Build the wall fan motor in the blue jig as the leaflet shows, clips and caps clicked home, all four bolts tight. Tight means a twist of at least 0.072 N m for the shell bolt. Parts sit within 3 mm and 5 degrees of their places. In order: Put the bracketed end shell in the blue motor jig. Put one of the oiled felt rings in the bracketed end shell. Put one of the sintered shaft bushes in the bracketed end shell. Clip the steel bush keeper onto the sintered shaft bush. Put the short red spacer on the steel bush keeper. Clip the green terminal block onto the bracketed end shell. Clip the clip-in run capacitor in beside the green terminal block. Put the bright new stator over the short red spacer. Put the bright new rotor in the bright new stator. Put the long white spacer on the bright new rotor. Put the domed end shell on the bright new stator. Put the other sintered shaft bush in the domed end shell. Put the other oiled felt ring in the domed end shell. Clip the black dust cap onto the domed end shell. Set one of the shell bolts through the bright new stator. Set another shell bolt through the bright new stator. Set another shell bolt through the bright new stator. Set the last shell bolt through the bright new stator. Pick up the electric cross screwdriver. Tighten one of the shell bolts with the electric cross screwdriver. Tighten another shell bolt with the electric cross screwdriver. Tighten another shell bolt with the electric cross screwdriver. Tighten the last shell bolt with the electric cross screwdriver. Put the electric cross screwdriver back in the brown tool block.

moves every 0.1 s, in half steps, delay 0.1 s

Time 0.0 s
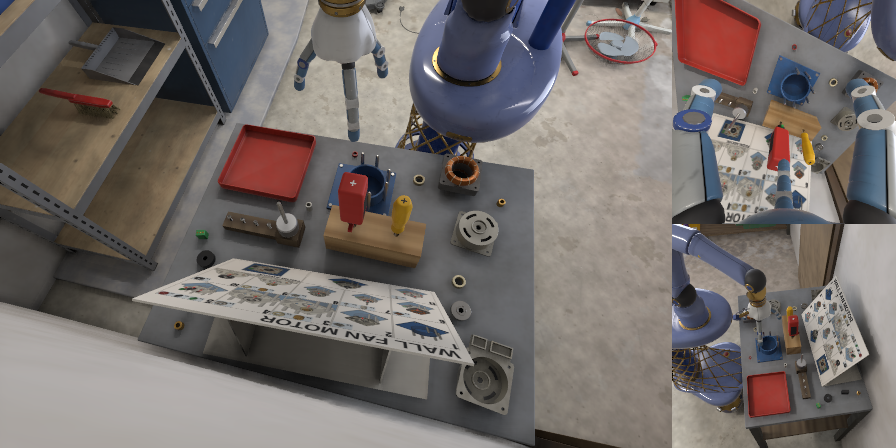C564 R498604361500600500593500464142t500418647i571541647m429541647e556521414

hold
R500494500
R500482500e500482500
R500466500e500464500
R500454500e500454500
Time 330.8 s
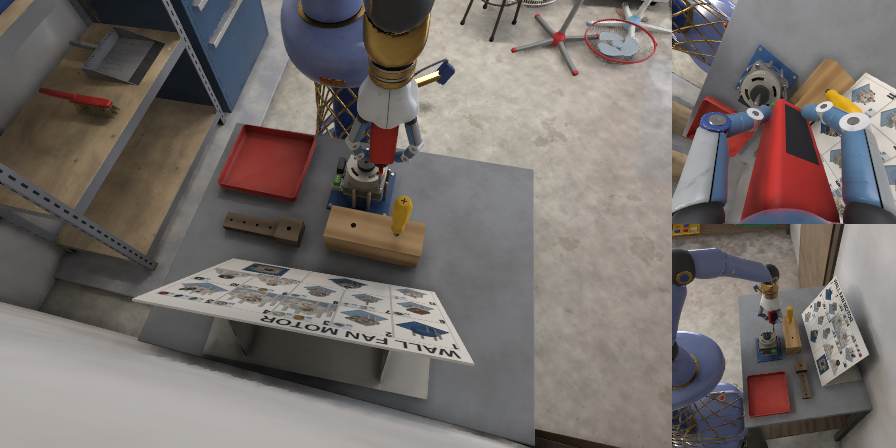C564 R513617345501600500490501401040t500476645i525516644m474515645e497508410

hold
hold
hold
Rt500517493i459485474m542485474
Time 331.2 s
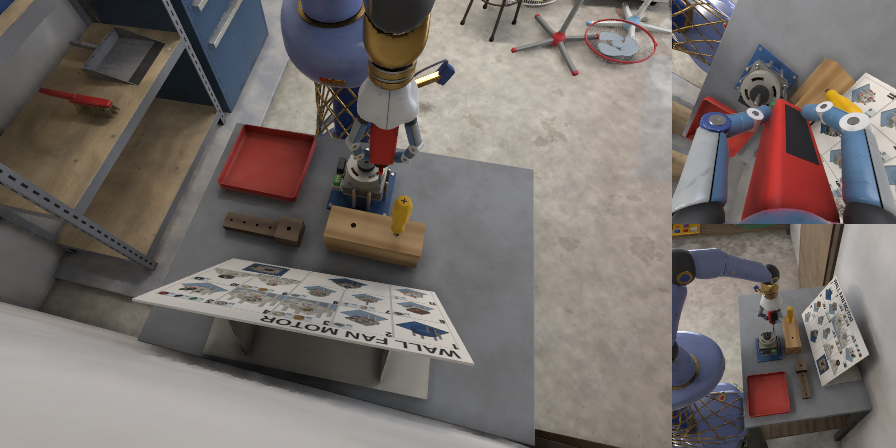C564 R513617344501600500490501401040t500476645i525516644m474515645e497508410

hold
hold
hold
hold
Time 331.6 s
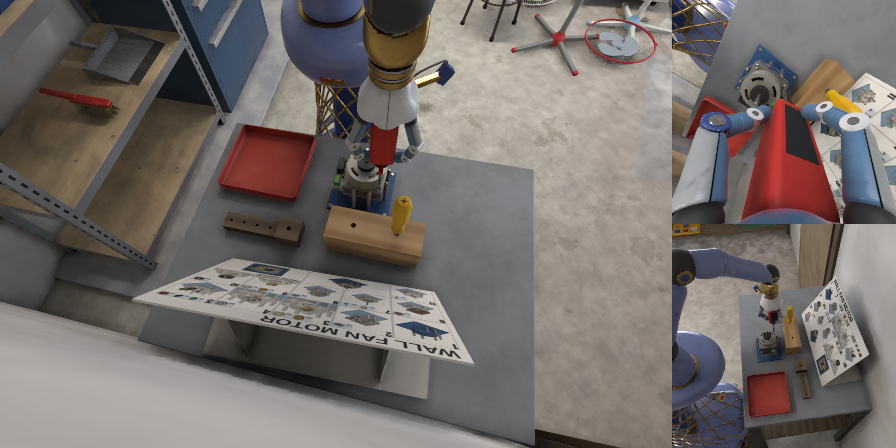C564 R513617344501600501490501401040t500476645i525516644m474515645e497508409

R502510501
Rt500516493m542486473
hold
hold
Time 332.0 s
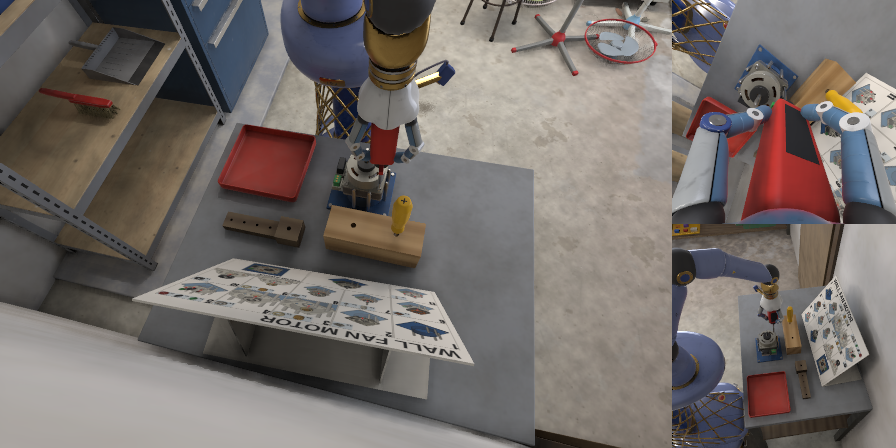C564 R513617344500600501490501401040t500476645i525516644m474515645e497508409

hold
hold
hold
R499510502
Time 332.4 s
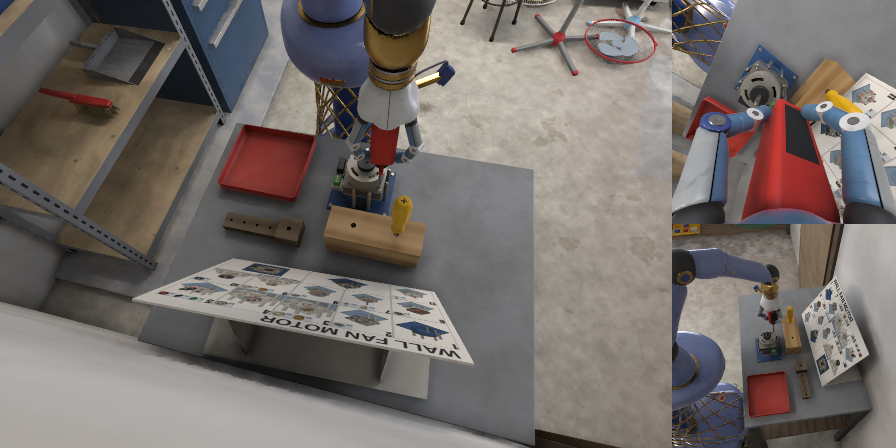C564 R513617344500600501490501401040t500476645i525516644m474515645e497508409

hold
Ri460485474m543487473
hold
hold
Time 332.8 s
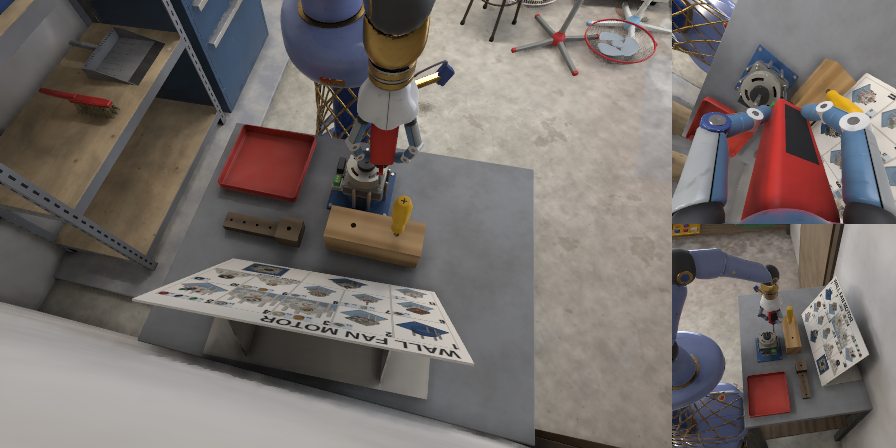C564 R513617344501600500490501401040t500476645i525516644m474516645e497508409

hold
hold
hold
hold
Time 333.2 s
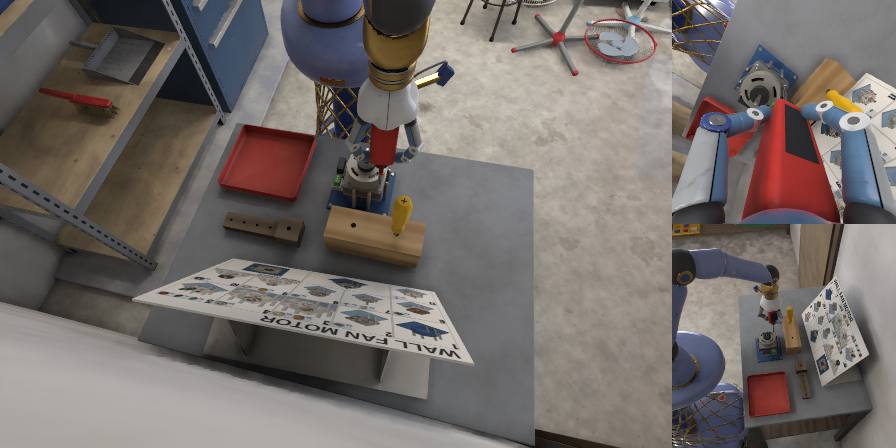C564 R513618344501600501490501401040t500476645i525516644m474516645e497508409

hold
R500508500
hold
hold
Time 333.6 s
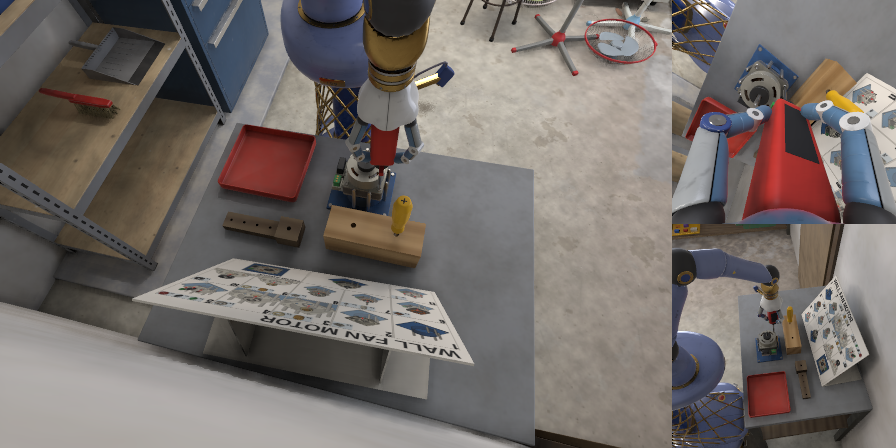C564 R513618344501600501490501401040t500476645i526515644m475516645e497508409

hold
R500508500t500515494
hold
Ri457489474m542483471
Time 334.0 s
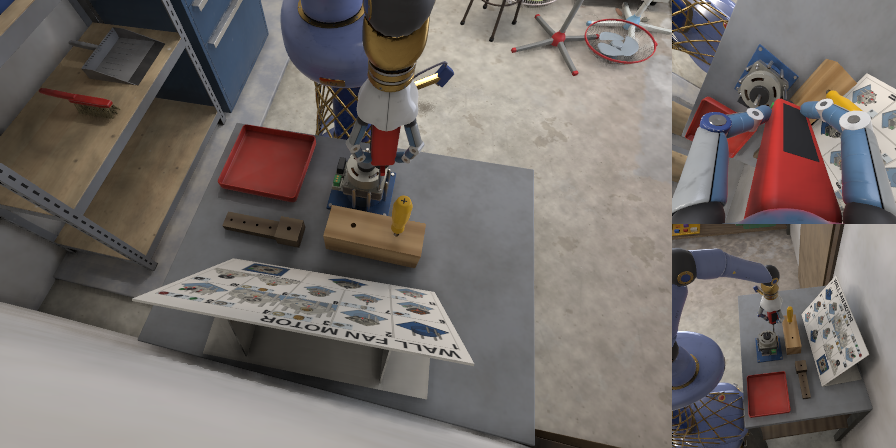C564 R513618344501600501490501400040t500476645i528513644m477519645e497508409

Rm541481470
Ri454492474m540479471
hold
R503506499i451496474m536475472
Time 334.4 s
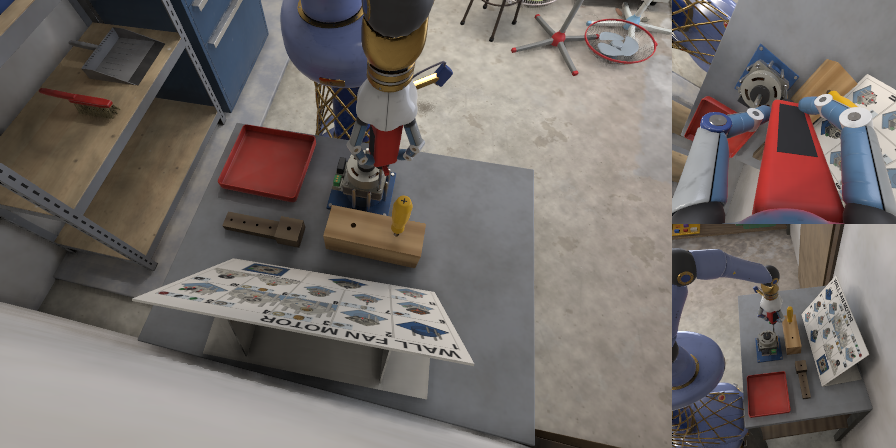C564 R513618345501600501491501400041t500476645i531508644m483524644e497508409

Ri450498473m533472472
Rt501515493i450499473m532471472
hold
R503500499t501516493m532470472
R503496499501504498500t501517492i450500473m532469471
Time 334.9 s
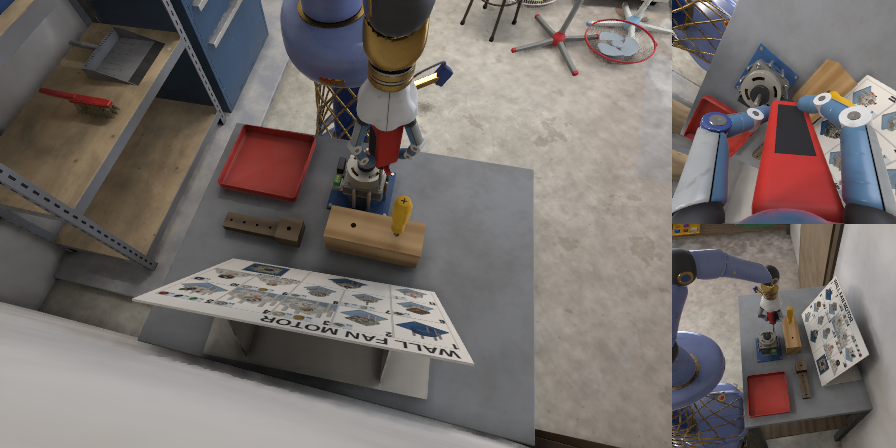C564 R513618345500600501492501400041t500476645i531507644m483523644e497508409

R501496498500490500500
R500494500500476500500t501518492i449501473m531468472
R500494500500470500500t501519491
R499494502498472499500t501519491m530472475
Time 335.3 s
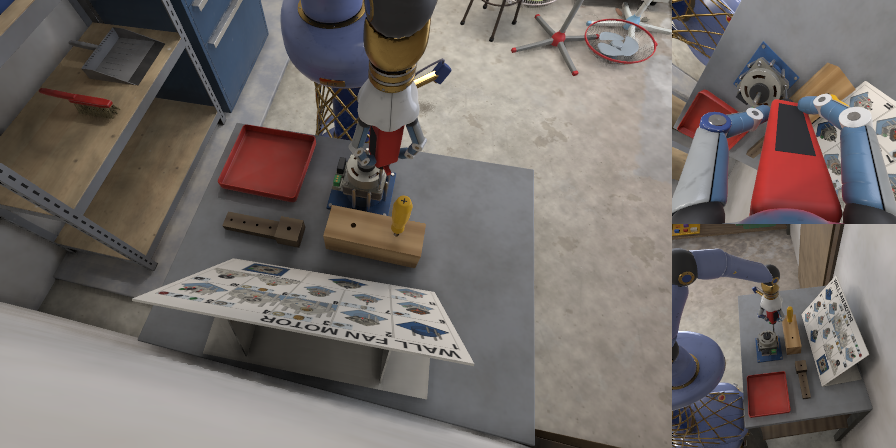C564 R513618344500600501502501400040t500476645i530509644m480520644e497509409

R497494501498474499500t501520491
R497494501500478500500t501520491i454496474m535475474
R496494499500480500500t501520491i456494474m538475472
R497494501500482500500t501519490i457492473m539477472
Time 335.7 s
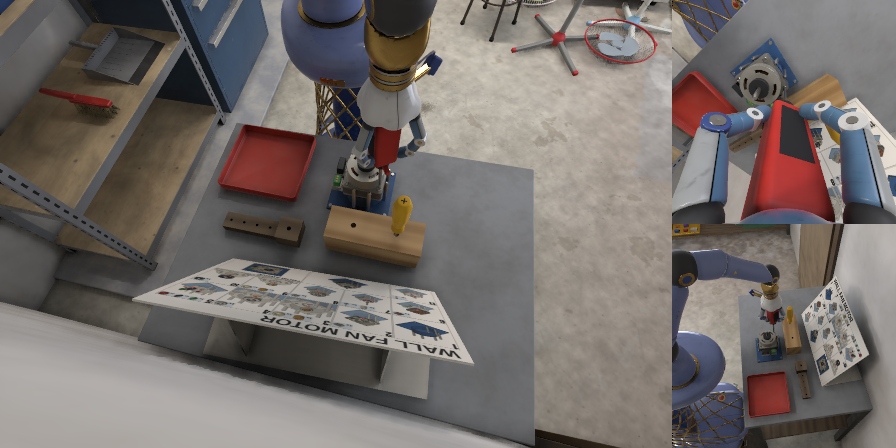C564 R513618344500600501525501403040t500476645i524515644m473515645e495508409

R497492501500484500500t501519490i457490472m540479473
R497492501500486500500t501519491
hold
Rt501518491i460487472m542482473
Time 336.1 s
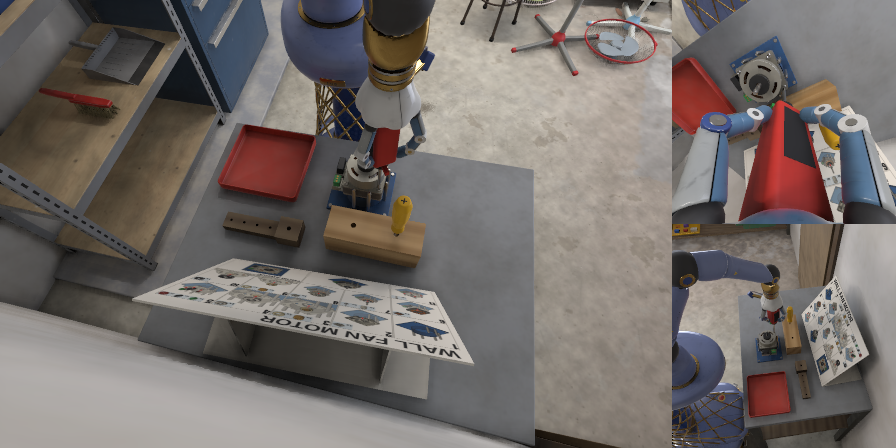C564 R513617344501600501535501406039t500476645i521517644m470513645e495508409

hold
Rt501518491i461485472m544484473
R500498500
hold
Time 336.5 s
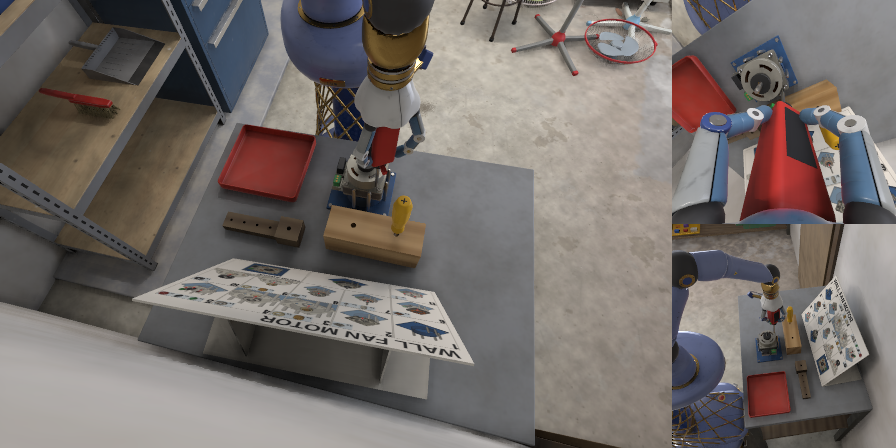C564 R513617344500600501536501407039t500476645i520517644m469512645e495508409

Rt501518492i462484473m545485473
R500494500
R500488500
R500484500m545486473
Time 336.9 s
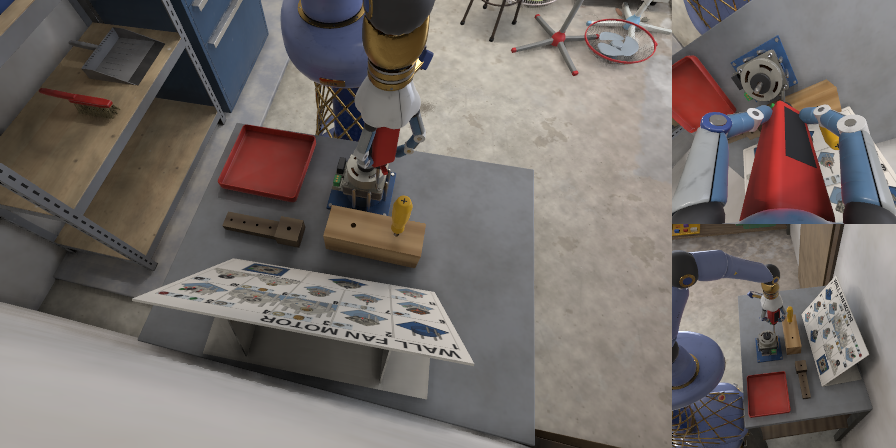C564 R513616344500600501536501407039t500476645i521517644m470513646e495508409

R500480500
R500474500
R501470503t500517492i462484474m546486472
R501470510500502500500
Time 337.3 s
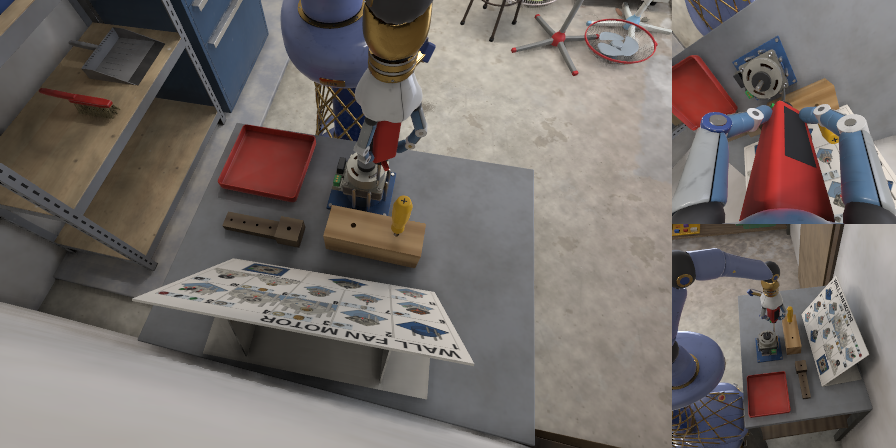C564 R513613344500600501536501407039t500476645i521517644m470513646e495507411

R504472519502508501500
R507478526502518501500
R510486533500526500500i462484474m546487472
R508492534500532500500
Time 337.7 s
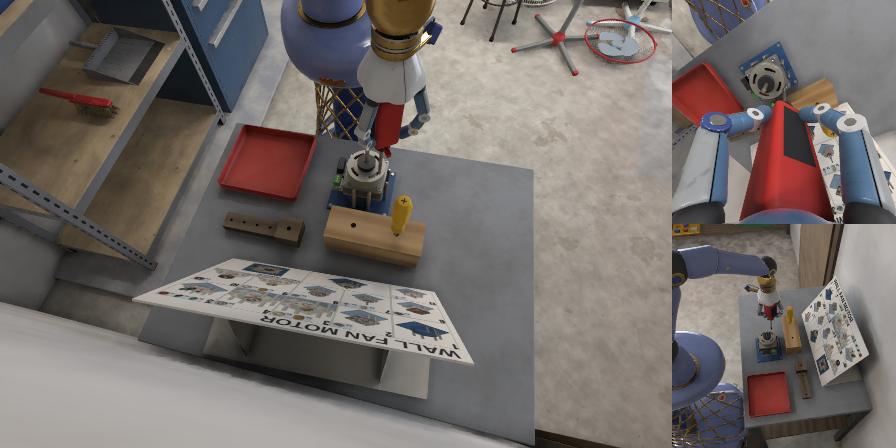C564 R514607348500600501527501404039t500476645i522516644m471514646e495504417

R508496534500534500500
R510500533500532500500i462485475
R508504534502532501500
R507514533502530501500
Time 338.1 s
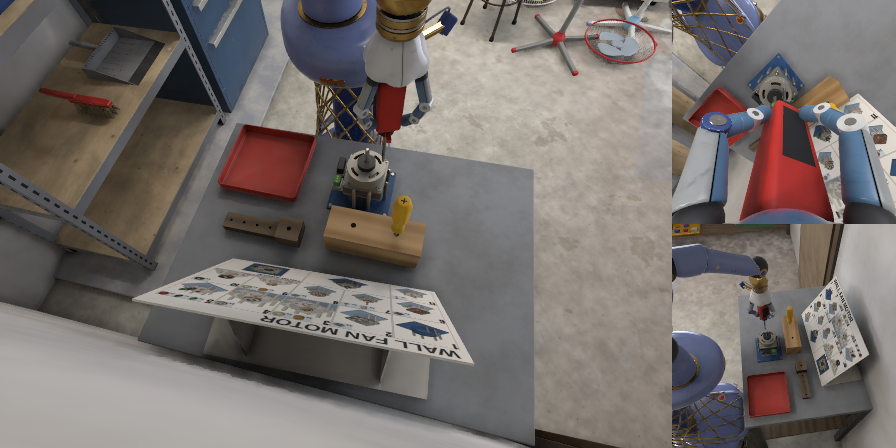C564 R516607355500600501507501400039t500476645i522515645m471515646e496502421

R507524529500524500500
R506528521500512500500
R502526508t500516493m546487472
R499516502
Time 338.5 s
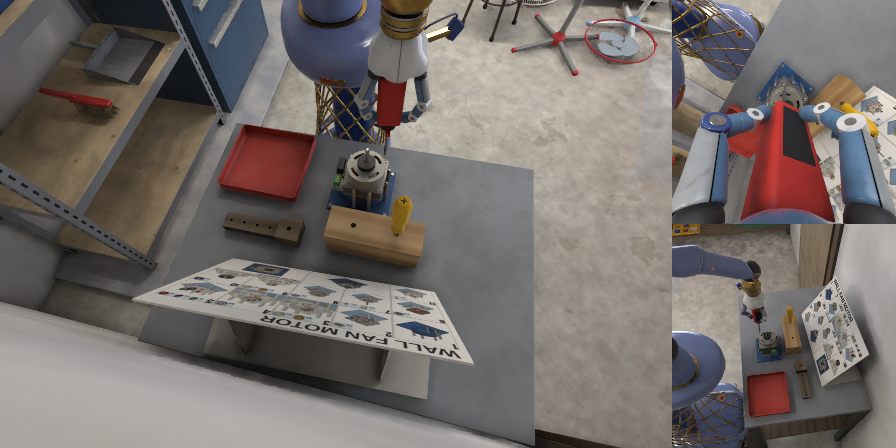C564 R517612361500600501490501401039t500476645i522515645m471515646e497502423

hold
Ri462486476
hold
R500498500t499516493i462486475m546486471
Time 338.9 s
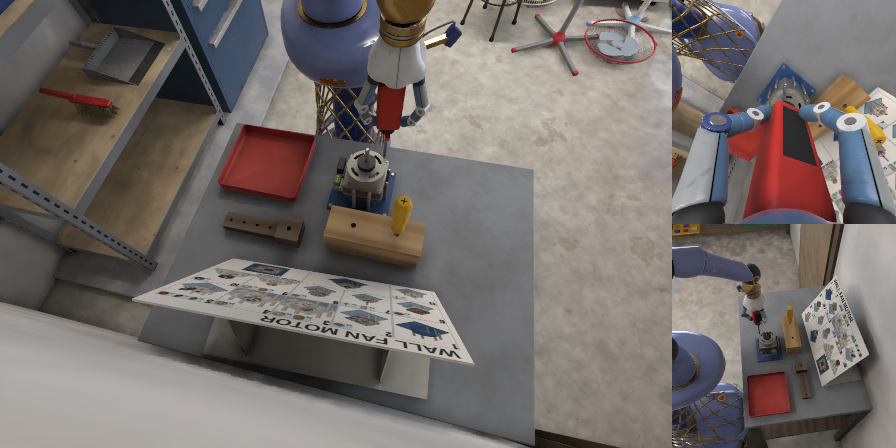C564 R517614361500600502490501401039t500476645i523515645m472516646e497502422

Rt499516493
hold
Rt499515493m545486471
R500498500500502500500t499515493
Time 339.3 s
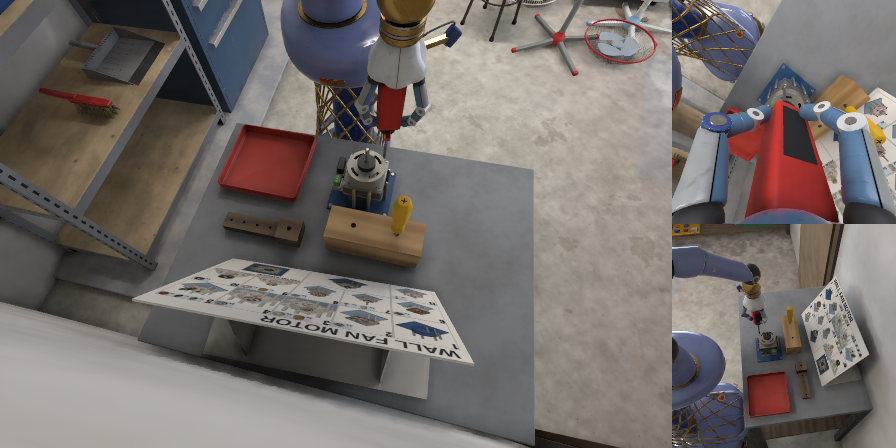C564 R517614361500600501490501401039t500476645i524514645m473517646e497502422

R505500503497502501500t499515493
R509502504493502503500t499515493i460487475
R507502504t499515493i460488475
R502502501t499515493m544485471
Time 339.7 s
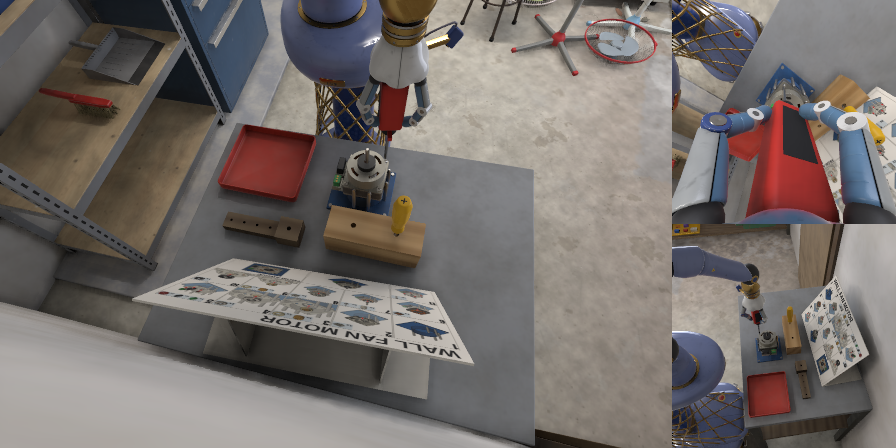C564 R518615361499600499489499401039t500476645i524514645m473517645e498502423

R498504499t499515493
R500506500t499515493
R501506503
R499506502
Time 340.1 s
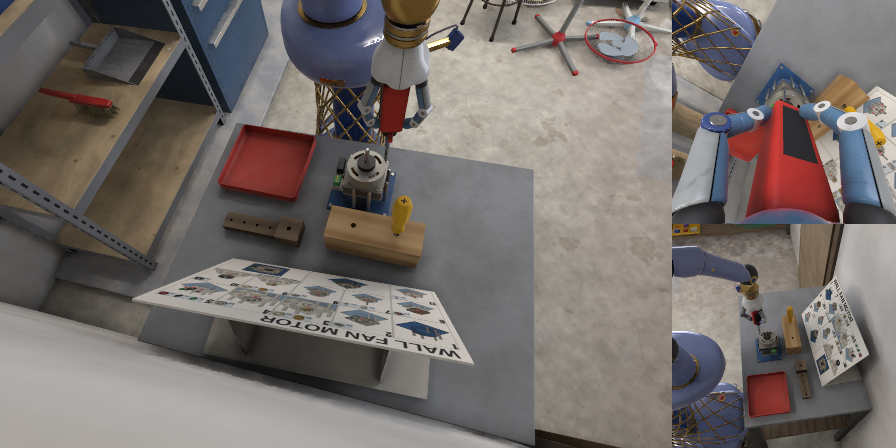C564 R518616361499600499489499401039t500476645i524514645m473517645e498502422

R500508500t499514494i460489476m544485472
R500510500t499514494
Rt499514494
Rt499514494i460489475
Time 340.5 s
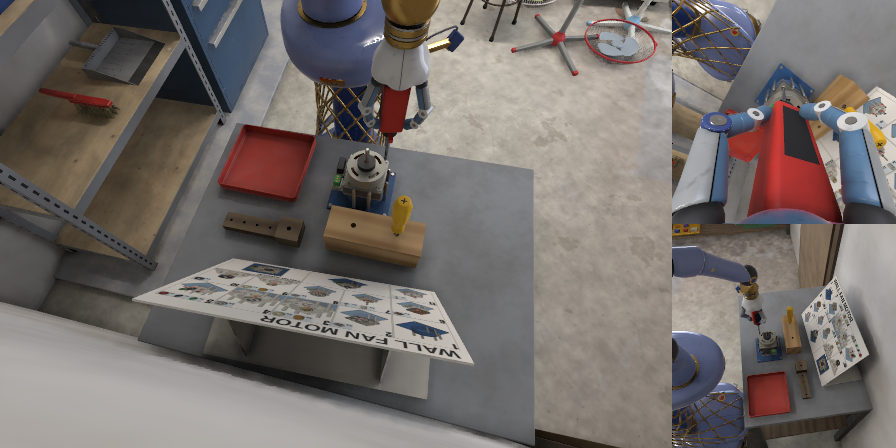C564 R518617361499600498489498401039t500477645i524514645m474517645e498502422

Rt499514494
R499510502t499514494
Rt499513494m543484472
Rt499513494
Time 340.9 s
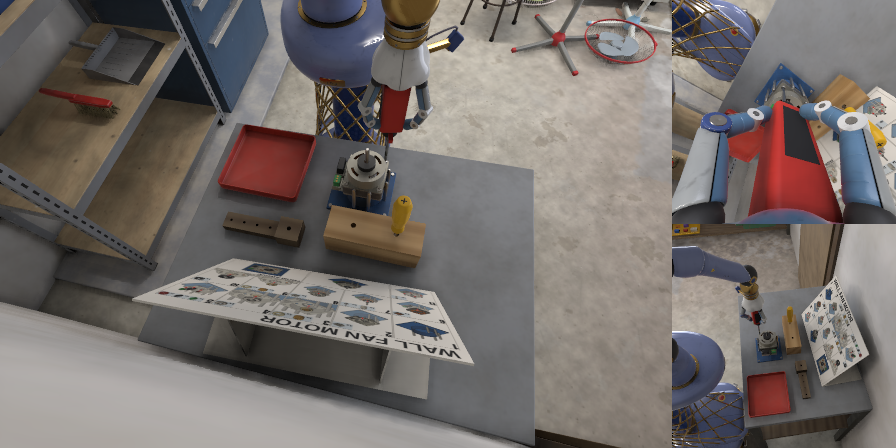C564 R518617361499600498489498401039t500477645i524514645m474518645e498502422

R500510500t499513494
Rt499513494
Rt499513494
hold
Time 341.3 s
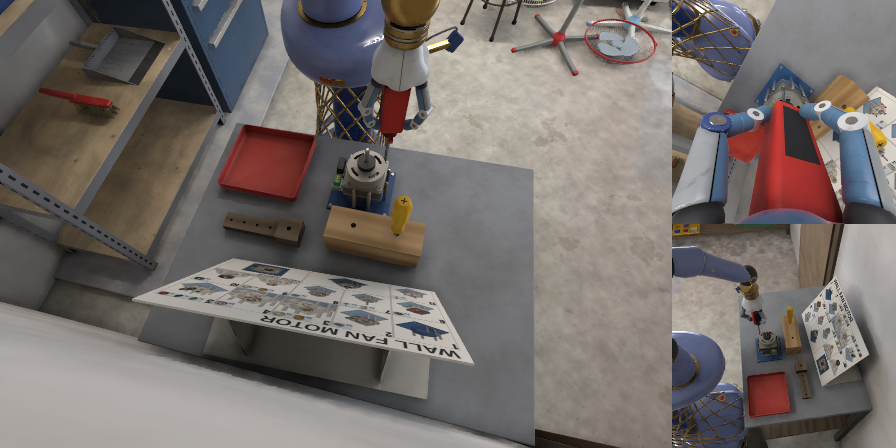C564 R518617361499600498489498401039t500477645i524514645m474517645e498502422

Rt499513495
hold
hold
Rt499513494
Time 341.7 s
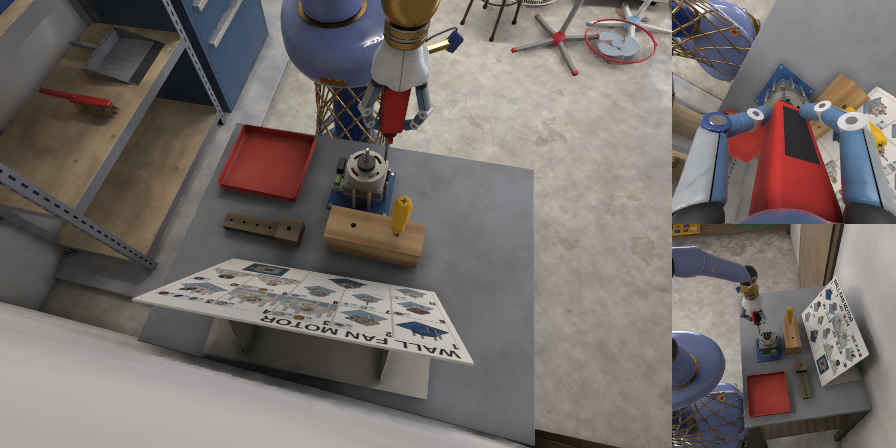C564 R518617361499600498489498401039t500477645i524514645m474517645e498502422

Rt499514494
Rt499514494
R499508502t499513494
Rt499513494
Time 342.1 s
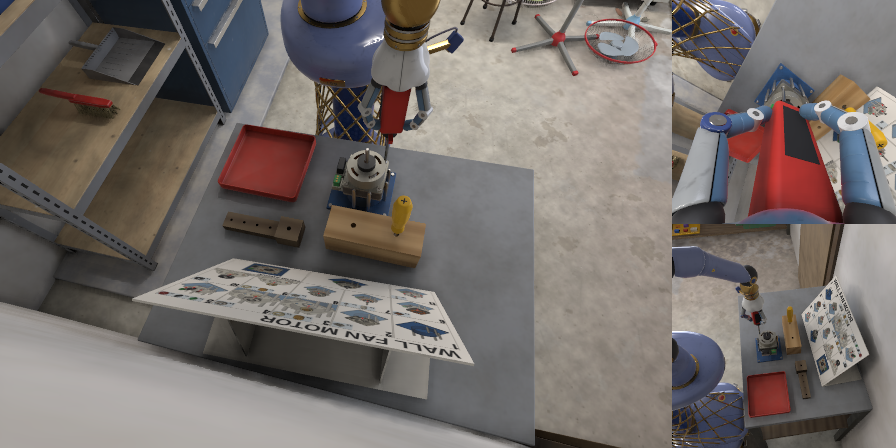C564 R518617361499600498489498401039t500477645i525514645m474517645e498502422

Rt499513494
Rt499513494
R500508500t499513494
Rt499513494
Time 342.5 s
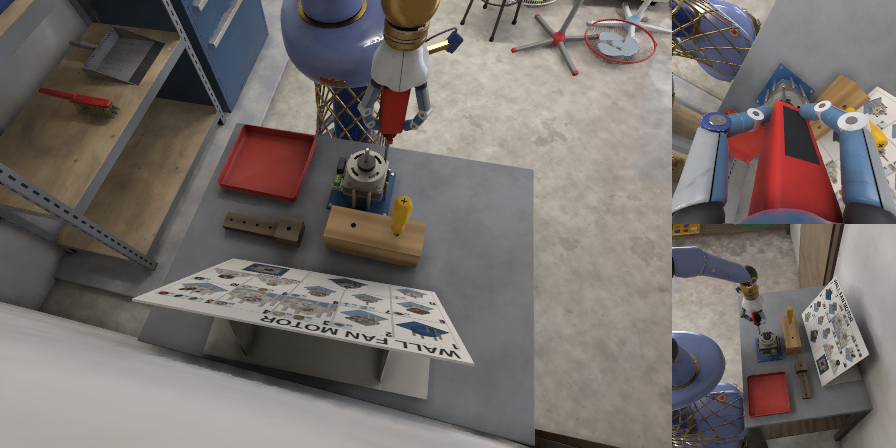C564 R518617361499600498489498401039t500477645i524514645m474517645e498503422

R499508502t499513495
Rt499513495i459489475
R499508502t499513495
Rt499513494
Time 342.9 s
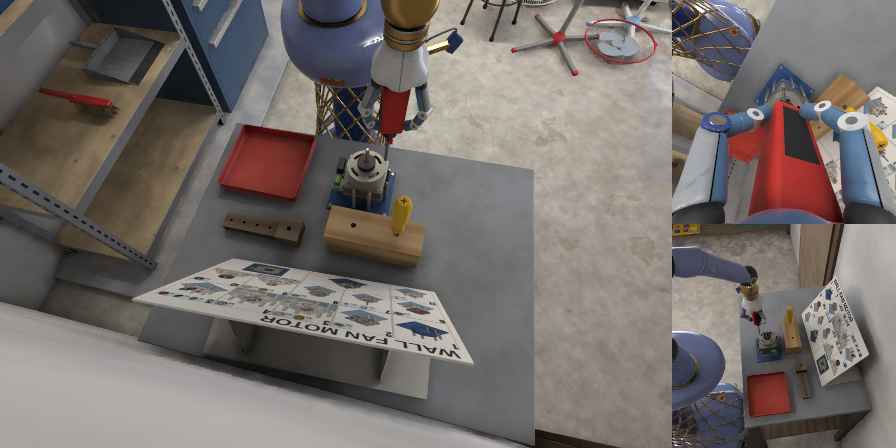C564 R518617361499600498489498401039t500477645i524514645m474517645e498503422

Rt499513494
Rt499513494
Rt499513495
Rt499513495
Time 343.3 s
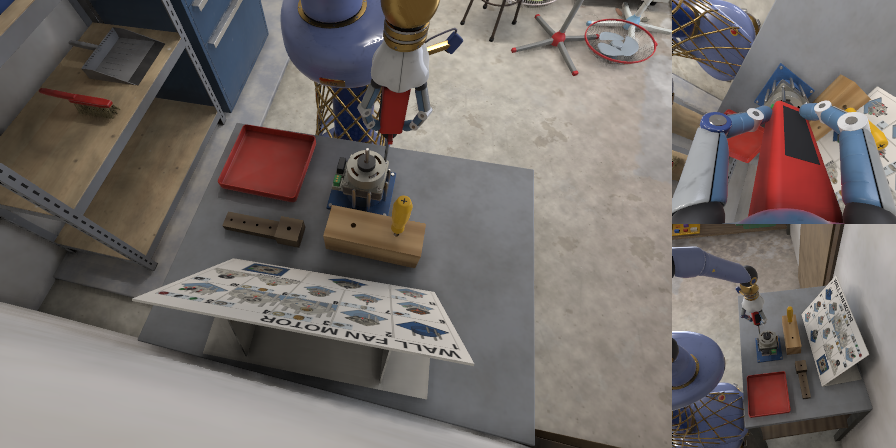C564 R518617361499600498489498401039t500477645i524514645m474517645e498503421

R499508502t499513495
Rt499513494
Rt499513494
Rt499513494
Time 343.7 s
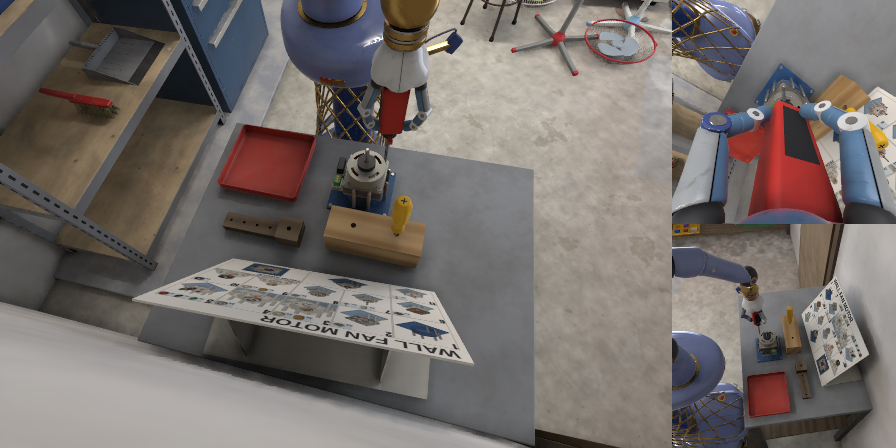C564 R518618361499600498489498401039t500477645i524514645m474517645e498503421

Rt499513495
R500508500t499513495
Rt499513495
Rt499513494
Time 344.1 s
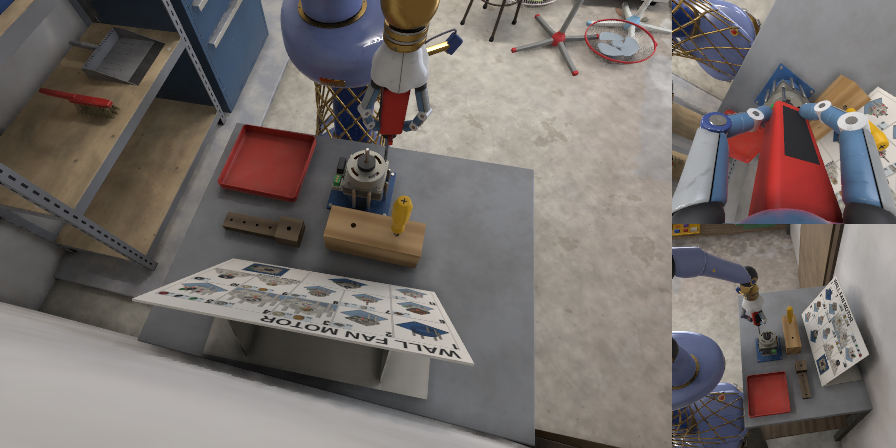C564 R518618361499600498489498401039t500477645i525514645m474517645e498503421

Rt499513494
Rt499513494
Rt499513495m542482472
Rt499513495i457491475m542480470
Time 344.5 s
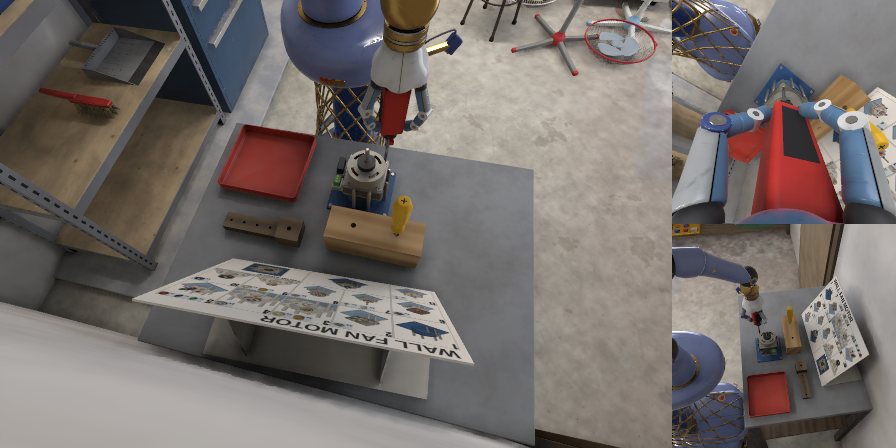C564 R518618361499600498489498401040t500477644i527512645m476520645e498503421

Rt499513495i456493475m541477469
Rt499513495i455494474m539475470
Rt499513494i454496474m537472471
hold
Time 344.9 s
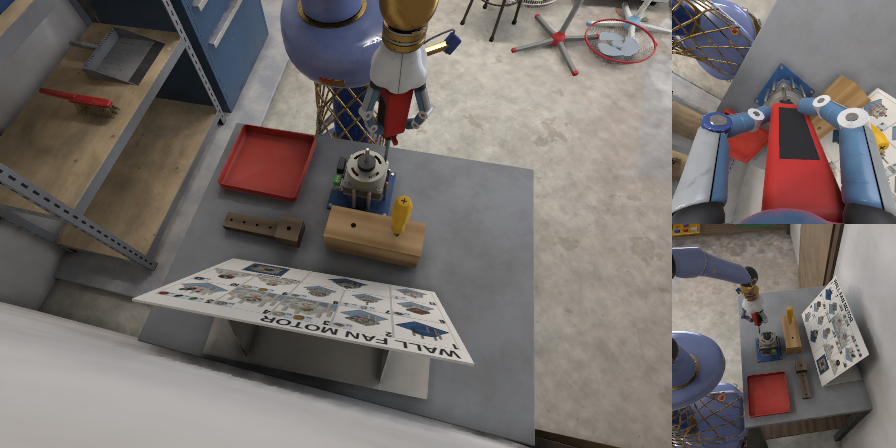C564 R518618361499600498491498400040t500477645i529508644m481525644e498503421

Rt499514494m534470472
hold
Rt500515494i453498475m534469471
hold
Rt500516493i453499475m534467471
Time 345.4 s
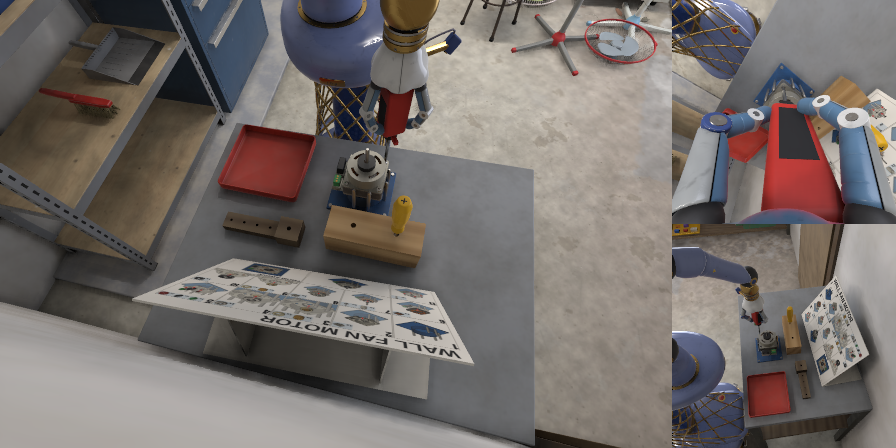C564 R518618361499600498491498400040t500477645i529508644m480524644e498503421

hold
Rm533467471
hold
Rt500517492i453500475m533465470
hold
R501500503
R501496503500504500500t500518492i453501476m532464470
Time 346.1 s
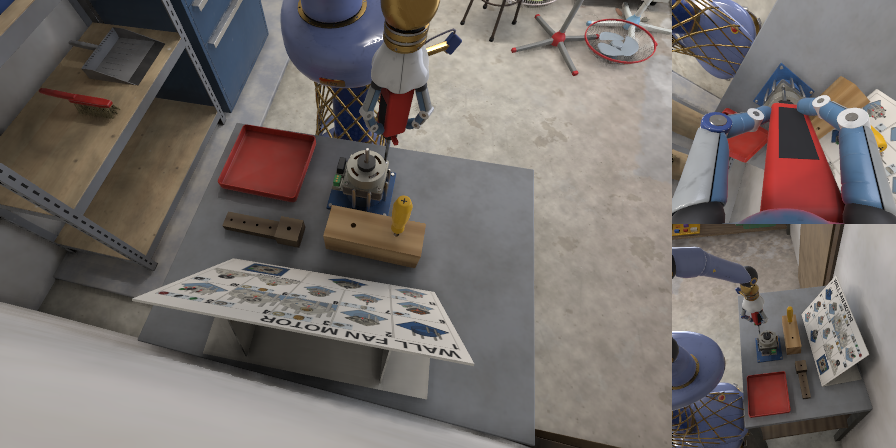C564 R518618361499600498492498400040t500477645i529509644m480523644e498503421

R501496503500492500500
R499496502500478500500t500519491m533463468
R498496503500472500500i454501476m532464470
R498496503500470500500t500520490m532467472
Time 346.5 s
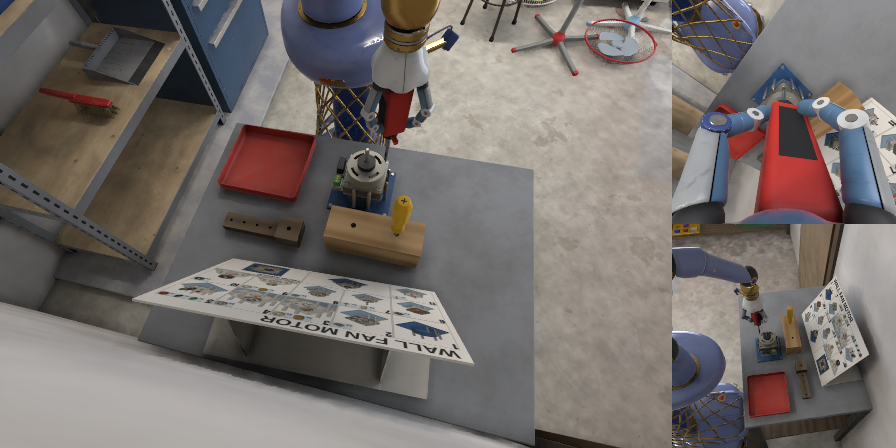C564 R518618361499600498504498400039t500476645i527510645m476518645e497503421

R496494502500474500500
R496494502500478500500
R496494502500482500500i461495477m538472471
R496494502500484500500m539474472
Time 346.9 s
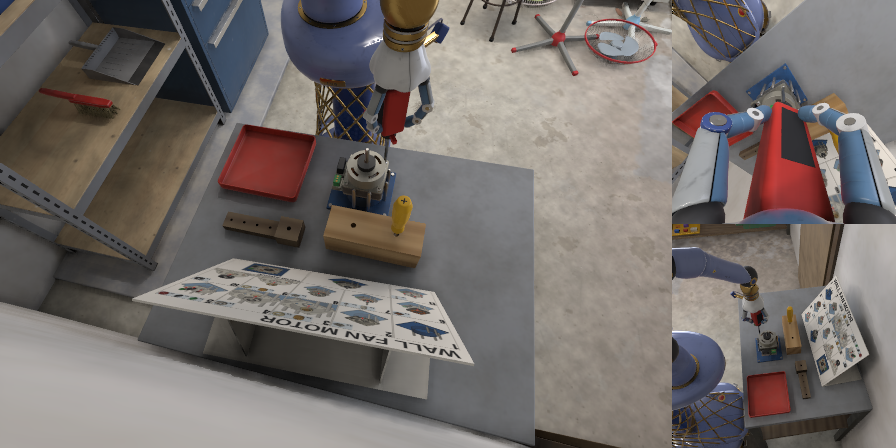C564 R518618361499600498525498403039t500476645i521515644m470513646e497502421

R496492502500484500500
R496492502500486500500
R497494501501492503500i464492478m541478472
R497494501
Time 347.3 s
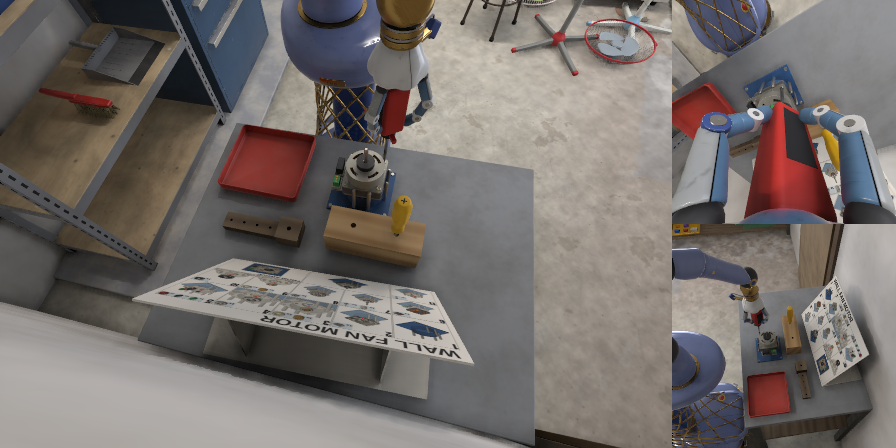C564 R518617362501600498535498406039t500477645i520517644m469511645e496502422

R497496501501500503500t500518491i466489478m542480472
Ri467487478m544482472
hold
Rt499518492i468486478m545484472
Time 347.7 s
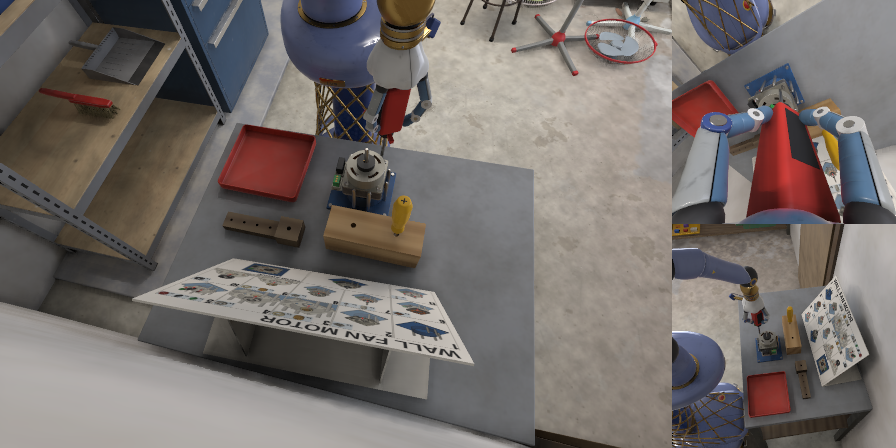C564 R518617361500600498536498407039t500477645i518518644m468510645e496502422

hold
R500494500
R500490500t499518492i467486478m545485472
R499484502
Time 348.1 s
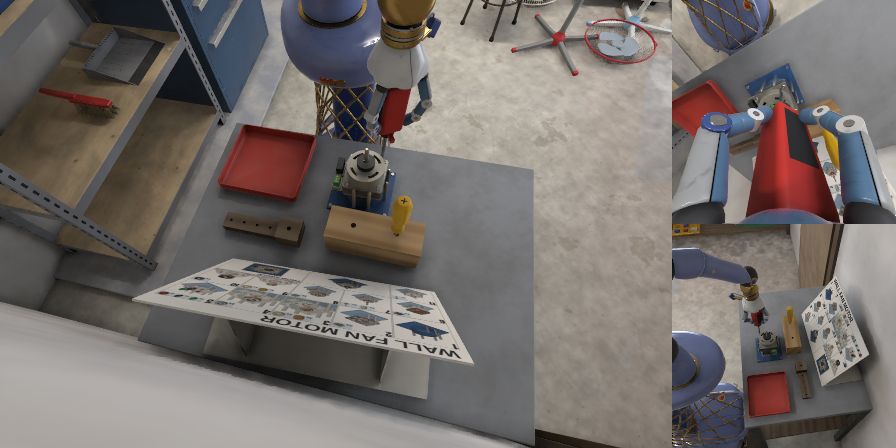C564 R518616361500600498536498407039t500477645i519517645m468511645e496502422

R499480502t499518492i468485478m546486472
R500474500t499518492
R500470500t499518492
R493470503500504500500t499518492m545485472
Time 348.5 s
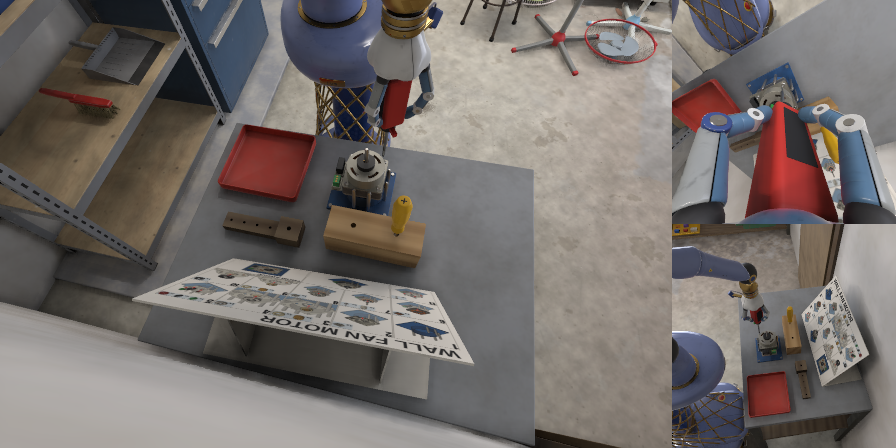C564 R518611362500600498535498407039t500477645i521515645m470513645e495501425

R482472505500508500500t498517492i466486478
R474478507500518500500t498517492m545486472
R468486508500526500500t498517492
R468494508500530500500t498517492i466485478m546486471
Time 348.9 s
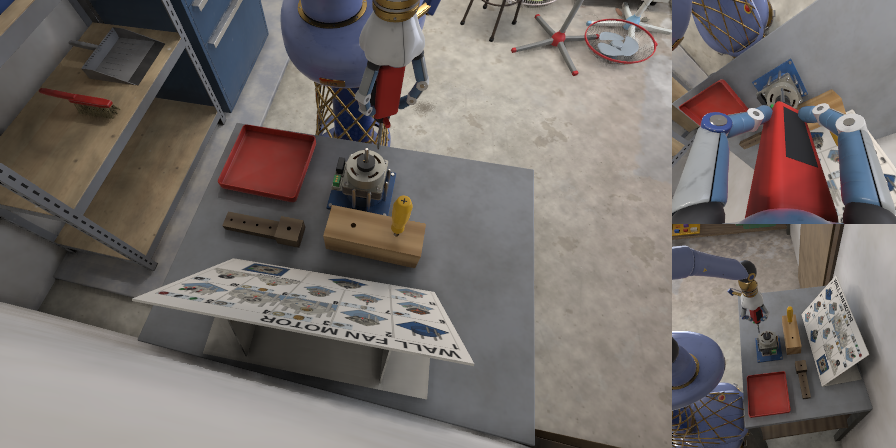C564 R513607363500600498524498403039t500477645i521515645m470513646e494500430

R468496508500532500500t498517492
R467500507501534503500t498517492i466486478
R467504507501534503500t498517492m546485470
R468516508500528500500t498517492
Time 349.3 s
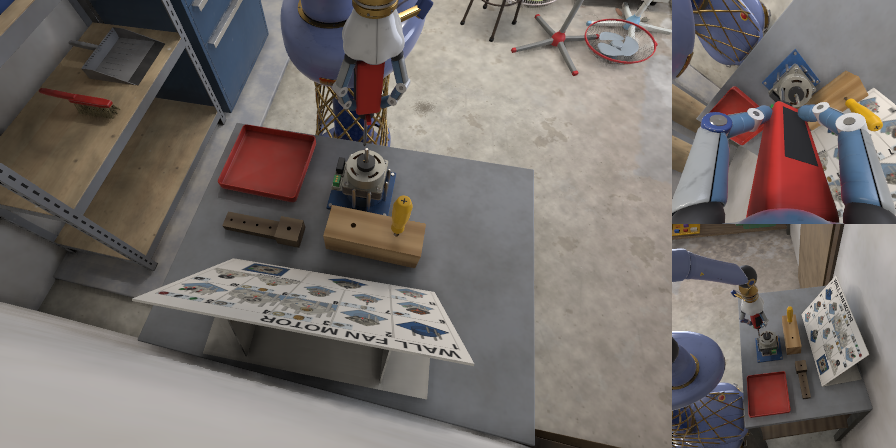C564 R507607364498600498503498400038t500477645i522514645m471514645e493499432

R471524507500522500500t498516492
R482528505500514500500t498516493
R493526503t498516493
R497516501t498516493
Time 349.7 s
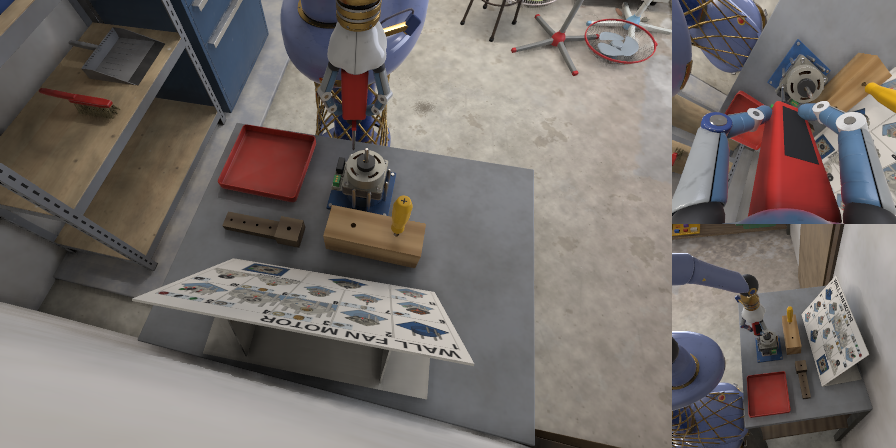C564 R502614365499600499489498401038t500477645i524513645m473515645e493500429

Rt498516492i463488477
Rt498516492
Rt498516493m544484471
Rt498516493
Rt498516493i463489477
Rt498516493
Rt498515493
Rt498515493
R497502501498500499500t498515493i462489477
